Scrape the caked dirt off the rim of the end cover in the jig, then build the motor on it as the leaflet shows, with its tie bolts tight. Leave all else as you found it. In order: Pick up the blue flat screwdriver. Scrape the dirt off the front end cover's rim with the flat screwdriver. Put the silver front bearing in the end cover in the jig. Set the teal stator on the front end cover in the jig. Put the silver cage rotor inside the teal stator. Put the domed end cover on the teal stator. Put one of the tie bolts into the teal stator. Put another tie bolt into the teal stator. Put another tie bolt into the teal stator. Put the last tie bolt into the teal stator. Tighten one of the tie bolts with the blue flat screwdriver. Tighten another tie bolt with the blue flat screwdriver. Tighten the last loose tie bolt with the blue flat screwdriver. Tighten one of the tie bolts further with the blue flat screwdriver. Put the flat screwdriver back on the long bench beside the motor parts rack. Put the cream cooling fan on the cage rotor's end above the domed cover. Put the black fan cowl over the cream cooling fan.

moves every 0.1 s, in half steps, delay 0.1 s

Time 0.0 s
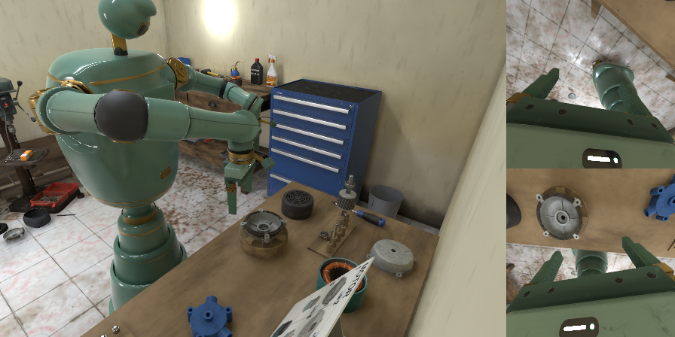C528 R494614424500600499467499405110e444537375 L500631535500600500468500405110e466575598

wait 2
R498498504502502500500
R496498510506504500500
R493498518512508501500e496498496
R489496526516512503500e494496494 L498498500
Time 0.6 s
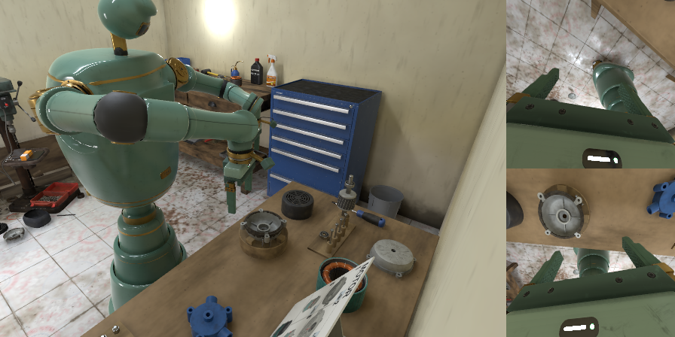C528 R493614426499600504464504407110e444537374 L500631535500600500468500405110e466575598

R487492531520516503500e494496494
R486488539524520505500e492496492
R486484545530524507500e490496490
R486480549534528508500e489498487
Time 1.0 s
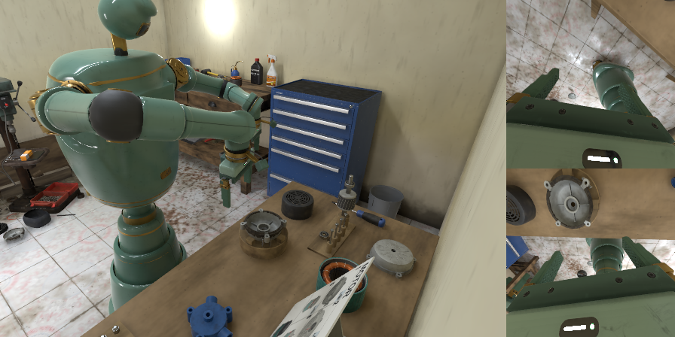C528 R490612435498598522450518415110e442536373 L500631535500600500468500405110e466576598

R485472555538534510500e487496485
R487464559541538512500e485492485
R491458560543544516500e485494485
R497446560547550520500e483494483
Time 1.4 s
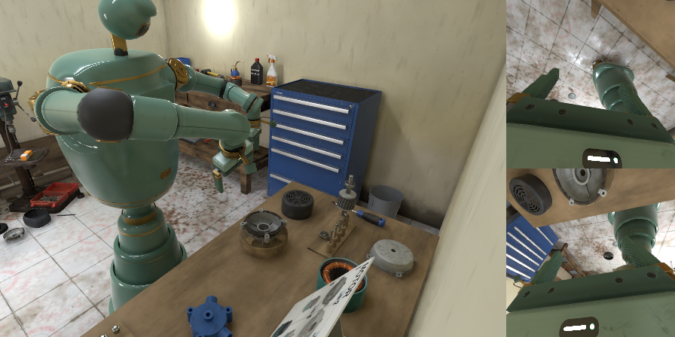C528 R488604447500587550427534441110e439534370 L500630535501600500468500405110e466575598

R501440558551554524500e481498479
R510432549551558528500e479500479
R520424539553562532500e477498479 Le500500500
R529420529556566537500e475496479 Le500500500
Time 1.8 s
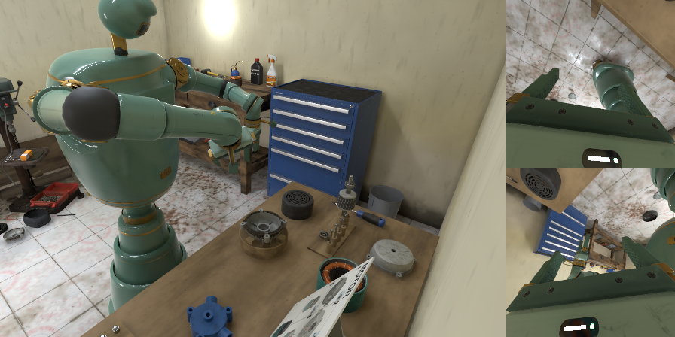C528 R490590458513563576404528492110e435533366 L500631535500600500468500405110e466575598

R539420514558570541500e473500479
R552420494558574543500e471498479
R559428471558576545500e471500479
R569436447558580547500
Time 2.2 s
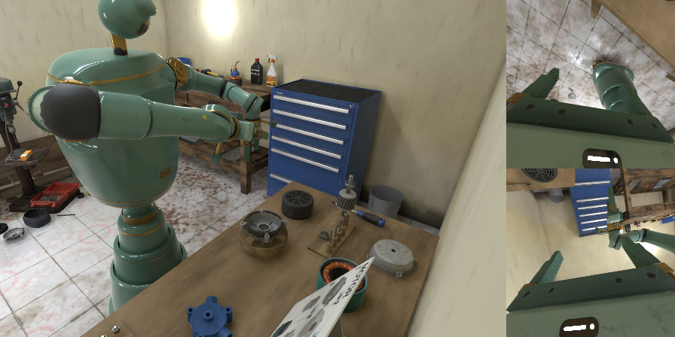C528 R501574457542537583414488549110e429532362 L500631535500600500468500405110e466576598

R572444425558582547500
R571456405556582545500
R565468385554582543500e467496480
R554480368552584542500e465498480
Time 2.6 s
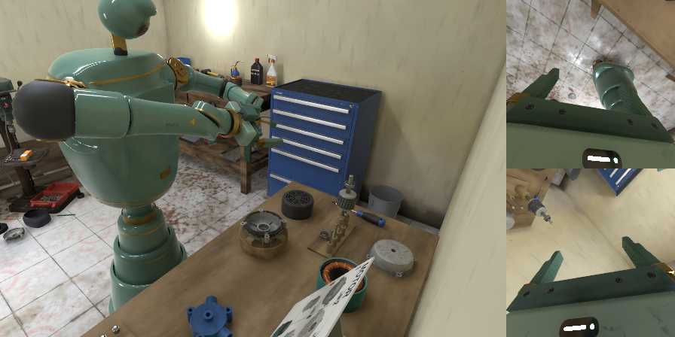C528 R516564437577527558467439572110e422530358 L500631535500600500468500405110e466575598

R537494360550584542500e467500482
R517506361548582542500e467496484
R496518364546580542500e469496487
R476530373542576542500e469500487
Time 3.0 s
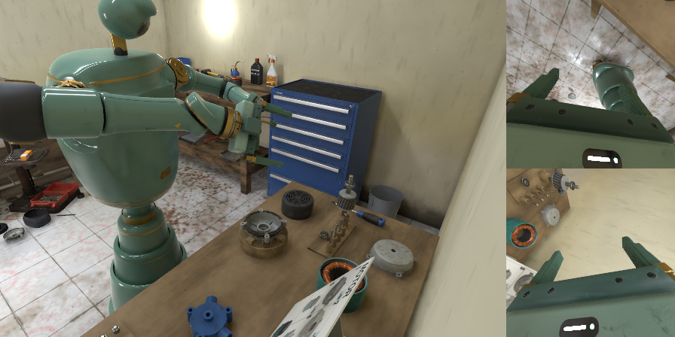C528 R520564411590537522523416549110e416529355 L500631535500600500468500405110e466575598

R457534384540572544500e469496489
R441540401538568544500e469498489
R428540417534564544500e470496491
R419538432532558544500e472496493
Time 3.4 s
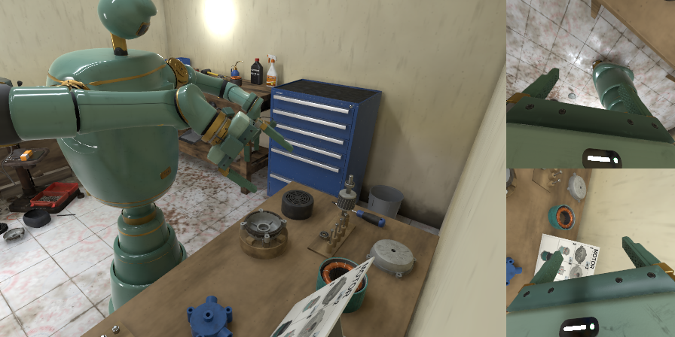C528 R508573385574566490566425493110e407529351 L500631535500600500468500405110e466575598

R414534448530552541500e474500493
R412530460526548541500e476502493
R413524472524542541500e480500495
R417516482520536537500e482498497
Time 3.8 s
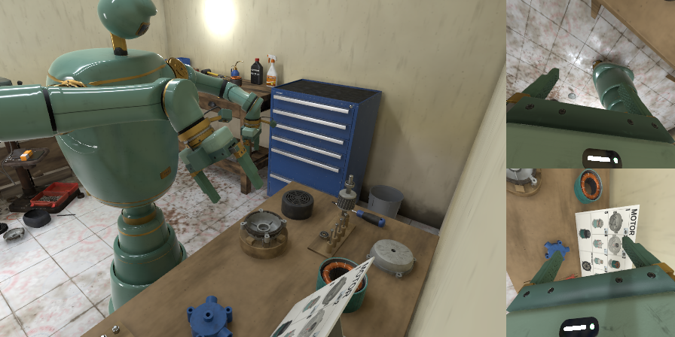C528 R489579377546587485575453454110e401530349 L500631535500600500468500405110e466575598

R420510488518532535500e482498497
R426506493516526533500e484498497
R434502495517522531500e488502497
R442500497515518527500e488504497
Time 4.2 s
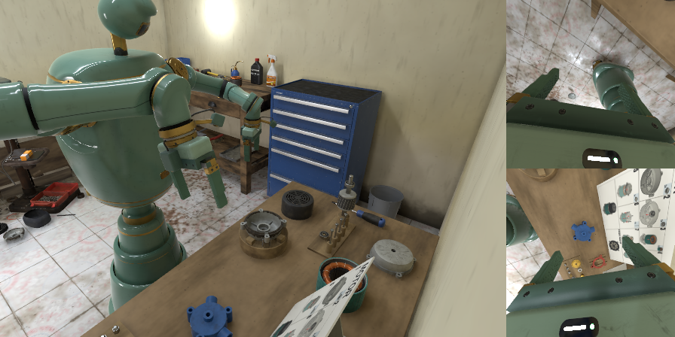C528 R475581375524596489572475436110e397530349 L500630535501600500468500405110e466575598

R450498498511514523500e488504497
R458494500509512520500e490500498
R464494500507510516500e494498500
R470496501505506514500e494504498
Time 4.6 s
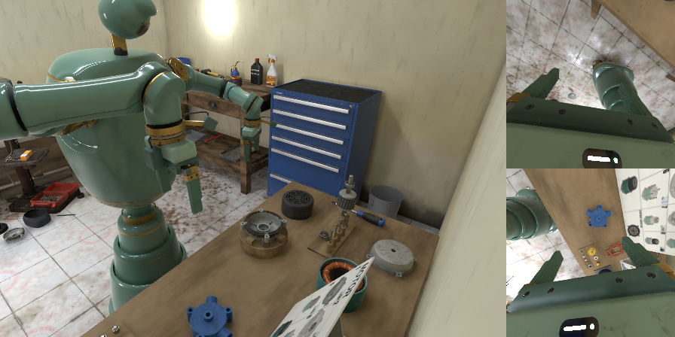C528 R464580375507600496567492427110e394531348 L500630535501600500468500405110e466575598

R480496501506504510500e500502500
R488496501504502506500
R492498502
R496500500500500502500
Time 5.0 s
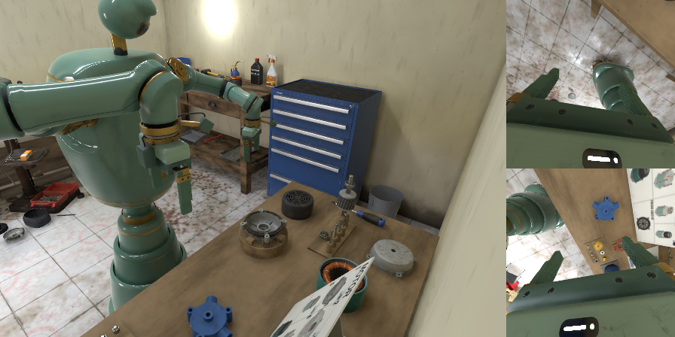C528 R460579375501600499566499425110e393531348 L500631535500600500468500405110e466575598

hold
hold
hold
E495500
E474500
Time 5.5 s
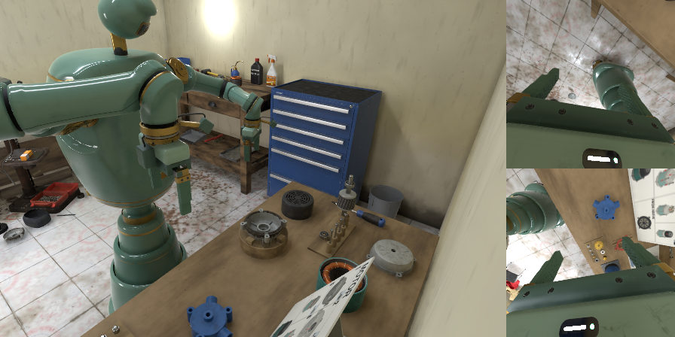C528 R460580375500600499566499425110e393531348 L500631535500600500468500405110e466575598

E443500
E415500
E403500
E411500
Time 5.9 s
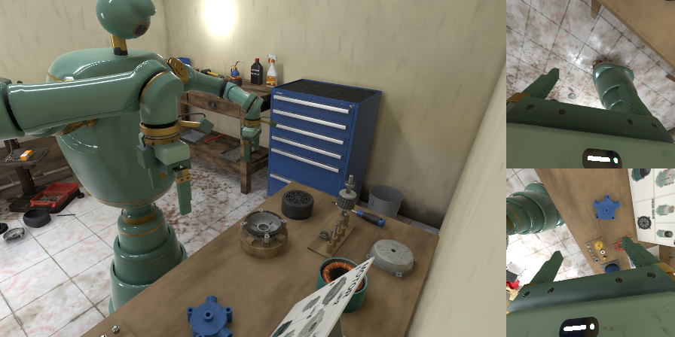C528 R460580375500600499566499425110e393531348 L500631535500600500468500405110e466575598

E439500
hold
hold
hold
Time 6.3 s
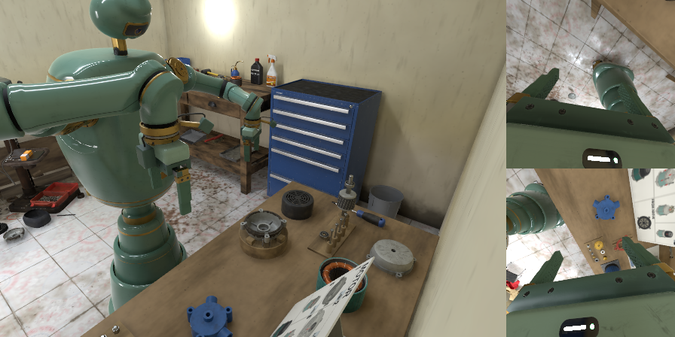C528 R460580375500600499566499425110e393531348 L500631535500600500468500405110e466575598

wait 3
E499500
E487500
E460499
E427498
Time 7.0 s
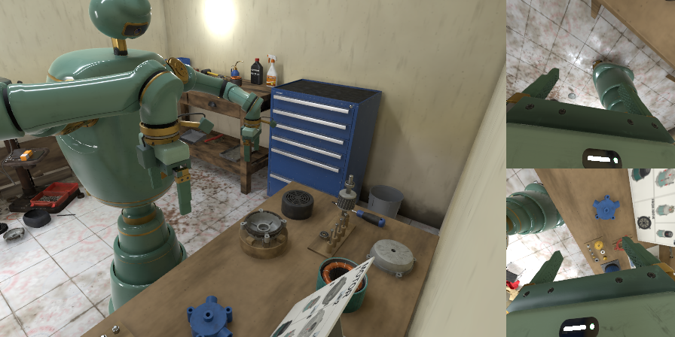C528 R460580375500600499566499425110e393531348 L500631535500600500468500405110e466575598

E396498
E377497
E373497
E386497
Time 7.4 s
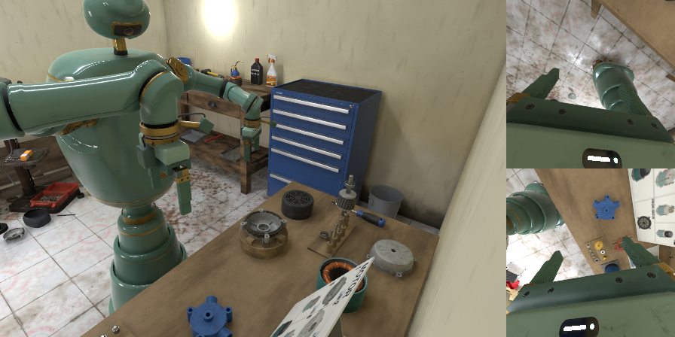C528 R460580375500600499566499425110e393531348 L500631535500600500468500405110e466575598

E414498
E449499
hold
hold
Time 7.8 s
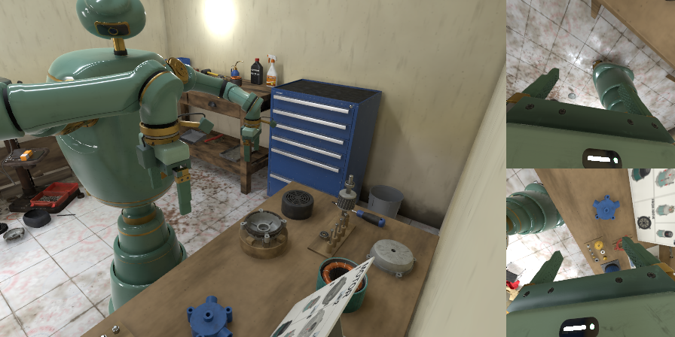C528 R460580375500600499566499425110e393531348 L500631535500600500468500405110e466575598

hold
hold
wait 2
E502500
E518503
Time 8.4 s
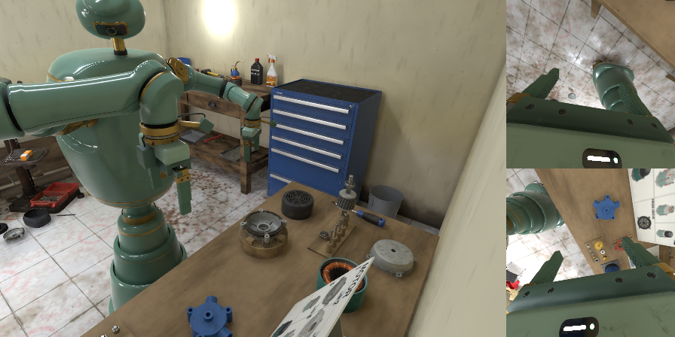C528 R460580375500600499566499425110e393531348 L500631535500600500468500405110e466575598

E547506
E581511
E611514
E630517
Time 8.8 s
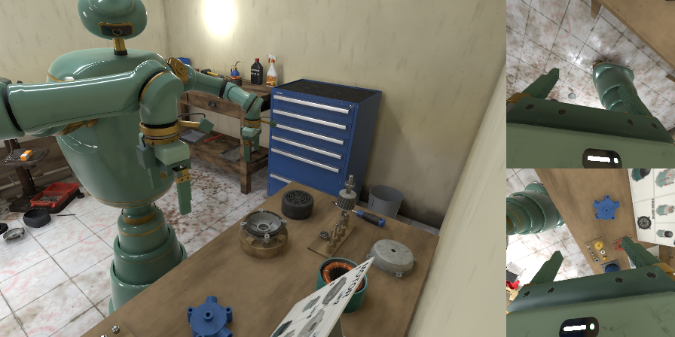C528 R460580375500600499566499425110e393531348 L500631535500600500468500405110e466575598

E636517
E628516
E607514
E575510
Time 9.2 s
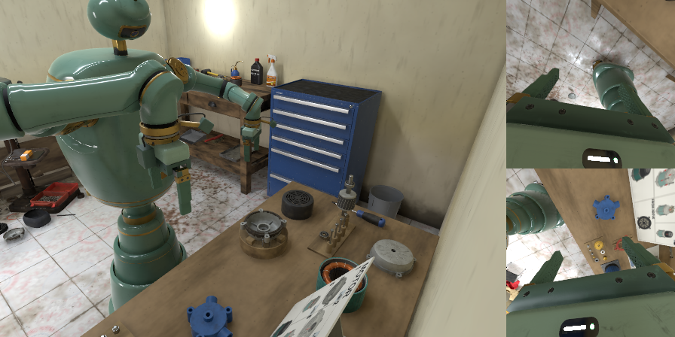C528 R460580375500600499566499425110e393531348 L500631535500600500468500405110e466575598

hold
hold
hold
hold
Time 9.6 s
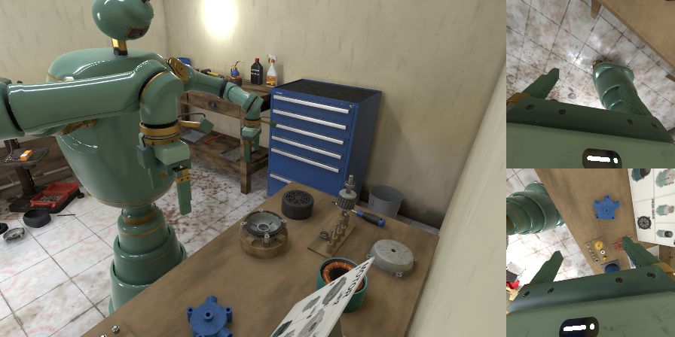C528 R460580375500600499566499425110e393531348 L500631535500600500468500405110e466575598

hold
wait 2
L516510505500496500460
L537524509500492500460
L555536513500488500460
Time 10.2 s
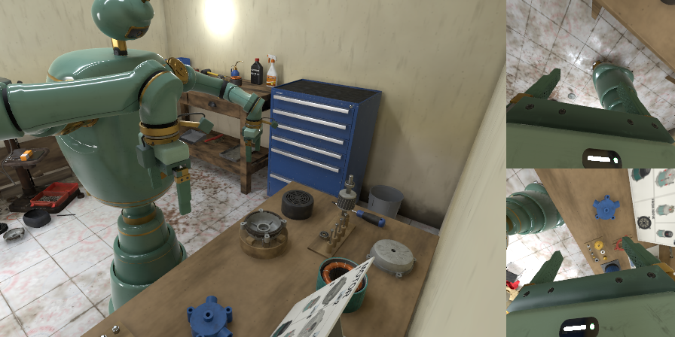C528 R460580375500600499566499425110e393531348 L504633536500600500470500404074e466577597

L567544518500486500466
L570546519499486498500
L567544518499486498500
L553534514501488497500
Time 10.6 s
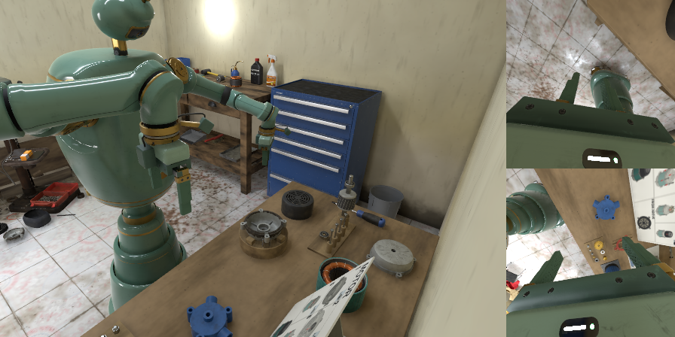C528 R460580375500600499566499425110e393531348 L517642539500600499479499402040e468582593

L535522509501492497500
L516510505499496498500
R498498501
hold
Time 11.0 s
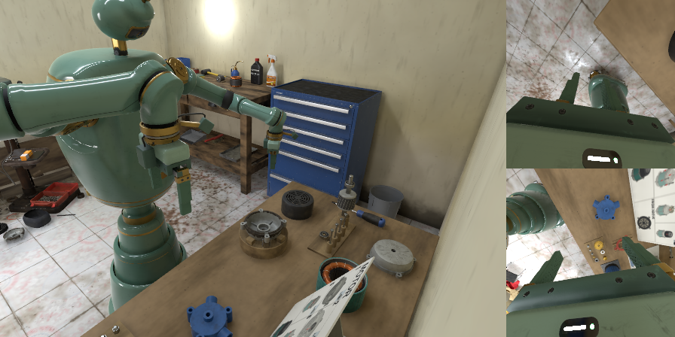C528 R460580375500600499566499425110e393531348 L523646541500600499485499401040e470586589

L500498500
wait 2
R500496500 L500496500
R498486501e500496500 L500484500e503482501
R498470501e498486501 L500470500e503462501
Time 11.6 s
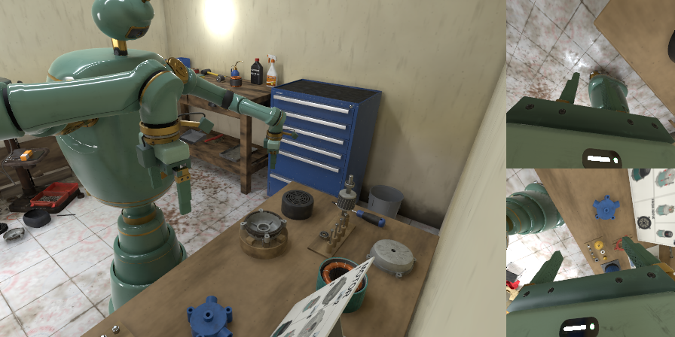C528 R460579375500600499566499425110e393530348 L523646540500600499484500401040e471584589

R498458501e498472501 L498458501e501450502
R498450501e499464503 L498450501e501444502
R498450501e499462503 L498450501e501446502
R500454500e499464503 L500454500e500452500
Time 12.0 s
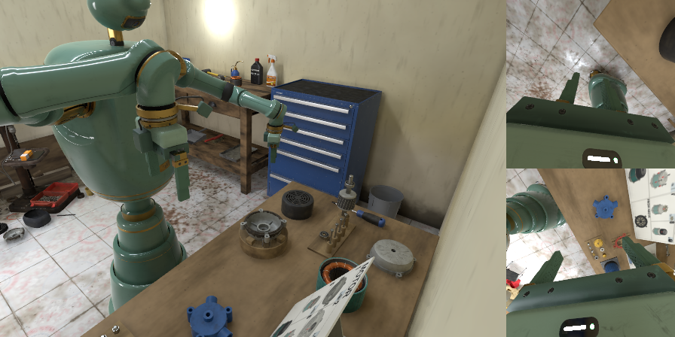C528 R460569375501600499566499425110e393523348 L523636541501600499485500401040e471572589

R500460500e499466503 L500460500e499458498
R500460500e499464503 L499460498e499456498
R498462501e499464503 L499460498e499456498
R498462501e499464503 L500460500e497458499
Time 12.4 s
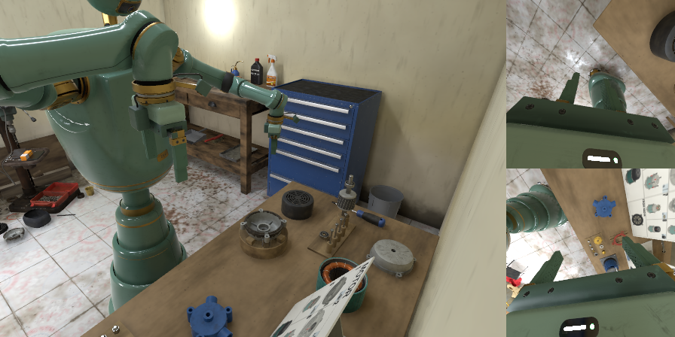C528 R460560375500600499566499425110e393515349 L523627540501600499484500401040e471563589

R500460500e499464503 L498460501e497458499
R501458502e501464502 L498460501e498456501
R501464502e501466502 L500464500e499458498
R500462500e498466501 L501462502e499456498
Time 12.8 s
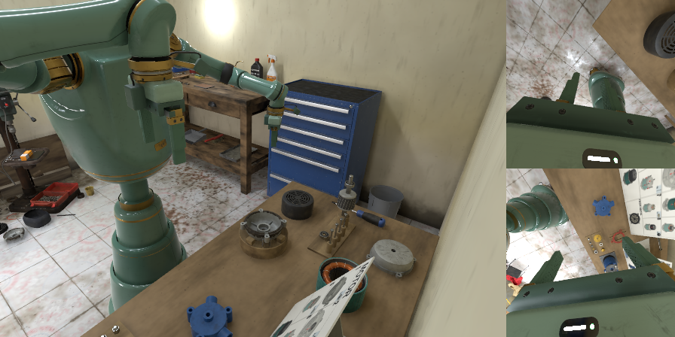C528 R460552375500600499566499425110e393509349 L523619540501600499484500401040e471556589

R499466498e498466501 L500464500e499456498
R499476498e498476501 L498476501e499466498
L498492501e499484498
hold
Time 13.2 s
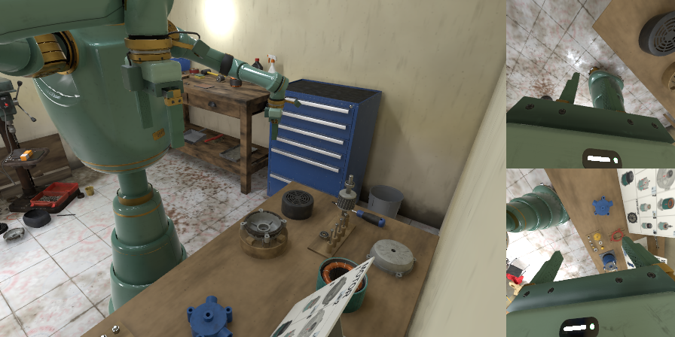C528 R460545375500600499566499425110e393502349 L523612541501600500484500401040e470546588

hold
hold
hold
B500501499
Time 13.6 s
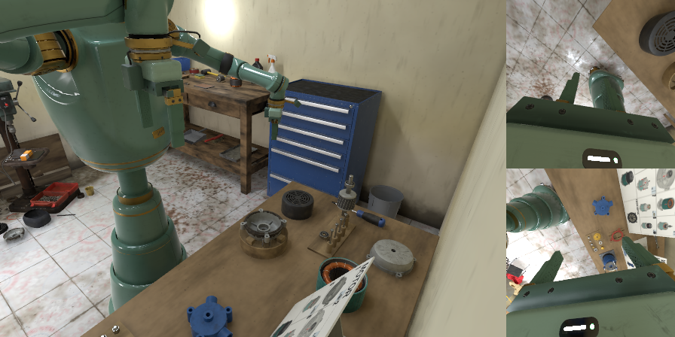C528 R460545375500600499566499425110e393502349 L523612540501600500484500401040e470546588

B503505493
B507512482
B512521469
B517529456
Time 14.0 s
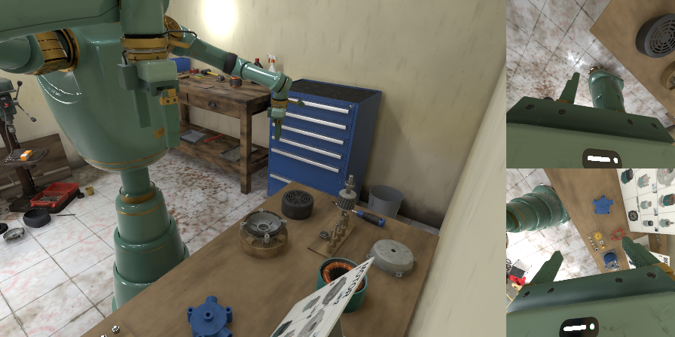C528 R458545375501600499562499421110e390502354 L530612537501600500479500402040e481546588

B521536446
B525541438
B528545431
R502500499 B530548426
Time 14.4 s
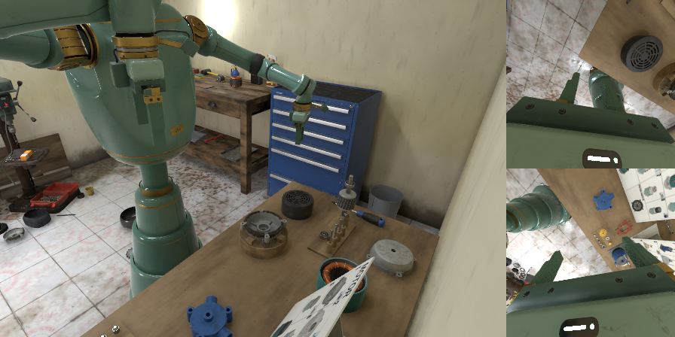C528 R453545377500600499546499411110e382502369 L554612523501600499461500408040e515546582

B531549426
B531549426
B528546431
B525542437
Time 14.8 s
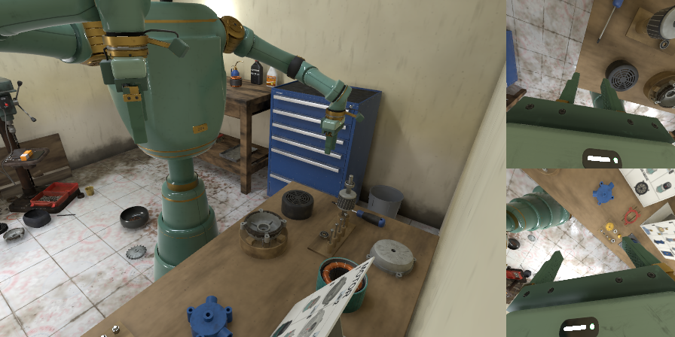C528 R449545381500600499525499403110e377502388 L579612501500600499442499419040e553546567

B522537444
B518530454
B513522467
B508515479
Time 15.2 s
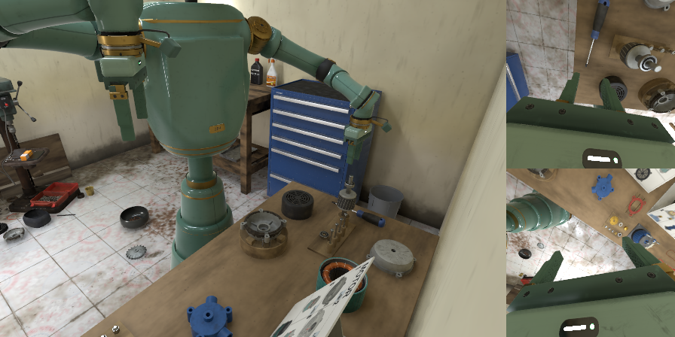C528 R446545384500600499512499401110e375502399 L591612485500600499432499427040e572546556

hold
hold
hold
hold
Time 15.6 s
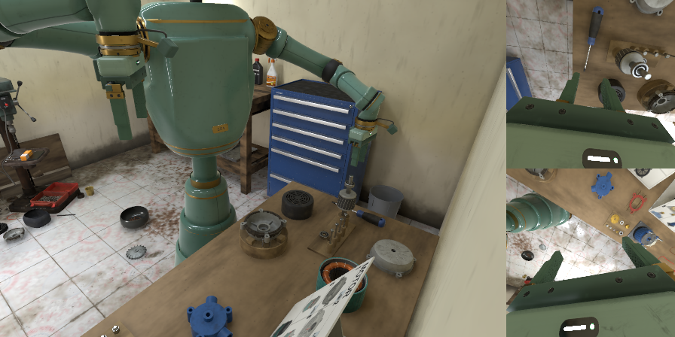C528 R444545384500600499510499400110e375502403 L592612482500600499430500429040e577546552

hold
hold
hold
hold
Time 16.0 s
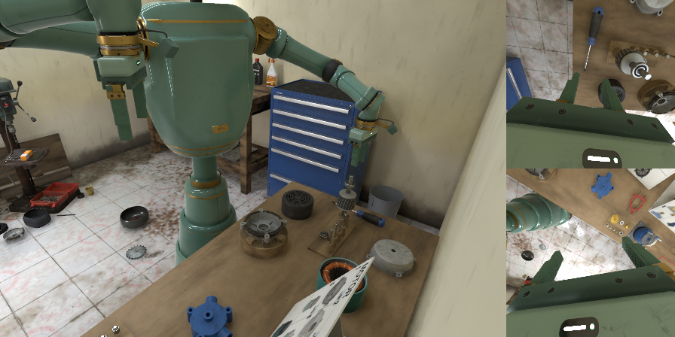C528 R445545384500600499510499400110e376502403 L593612482500600499430500429040e577546552

hold
hold
L500518500
L500540500
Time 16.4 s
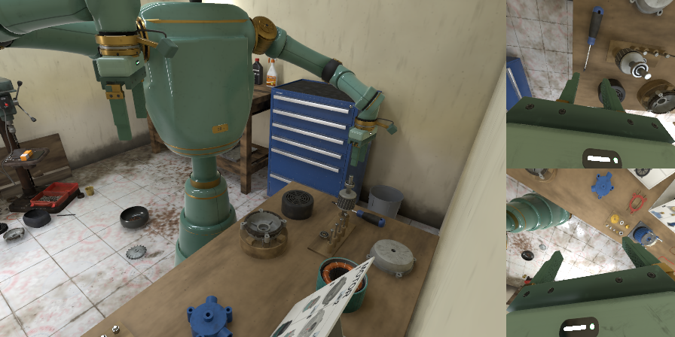C528 R445545384500600499510499401110e375502403 L593614482500600499430500429040e577547552

L500560497
L500574497
L500578497
L500576497
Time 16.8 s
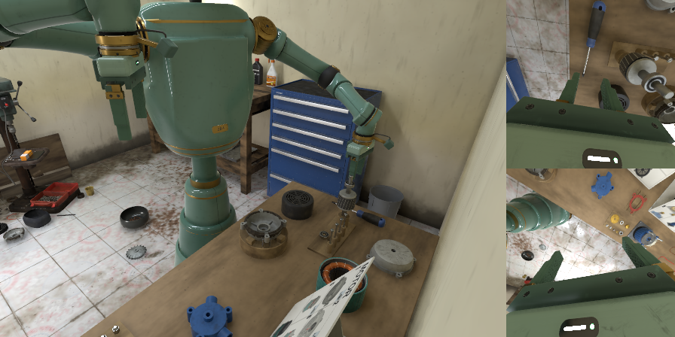C528 R445545384500600499510499401110e375502403 L593629482500600500430499429040e574554548

L497560498
L498538499
L500518500
hold
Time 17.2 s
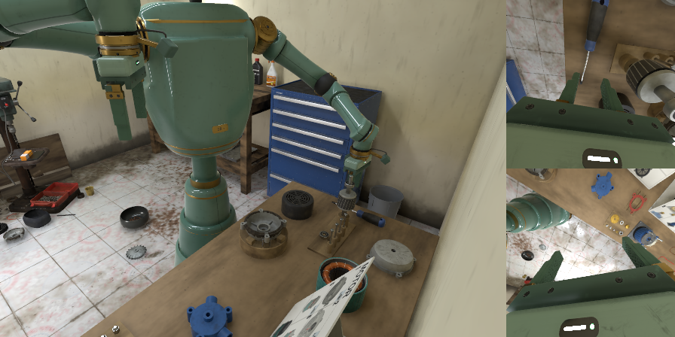C528 R445545384500600499510499401110e375502403 L592638481500600499430500429040e571558545

hold
L500500500
L500500500500502500500
hold
hold
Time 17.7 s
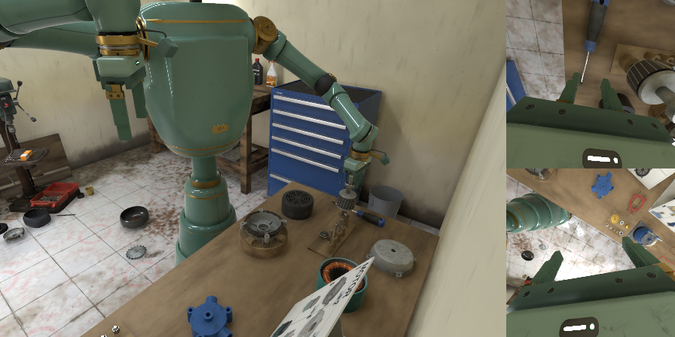C528 R445545384500600499510499400110e375502403 L592639481500600499429500429040e571558545

L503520502500500500490
L508542503500502500500
L512558504501504498500
L512566504501504498500
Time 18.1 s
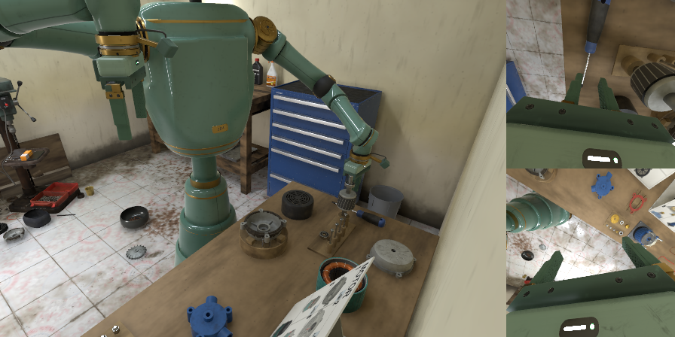C528 R445545384500600499510499401110e375502403 L593643481500600499429499430030e570560543

L509556504
L505544504498502499500
L503536502
L502536501
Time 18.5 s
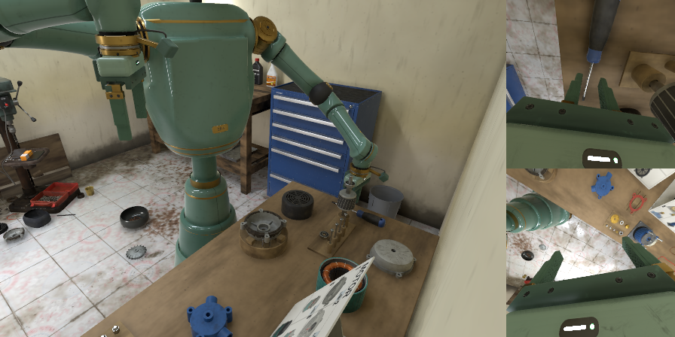C528 R445545384500600499510499401110e375502403 L595657482500600500427500431030e565566536

L502534501
L500530500
L500516500
hold
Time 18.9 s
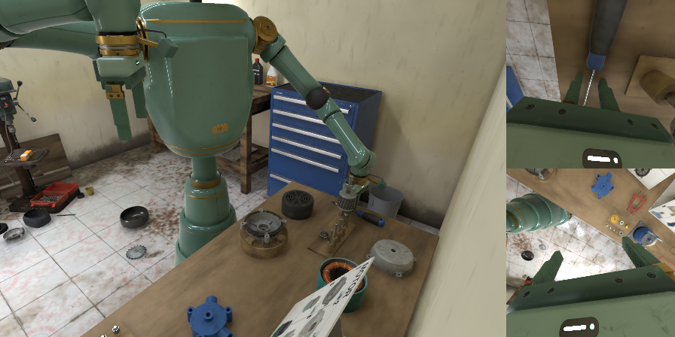C528 R445545384500600499510499400110e375502403 L596664482500600500427500431030e562569531

hold
L499500502500500500470
hold
hold
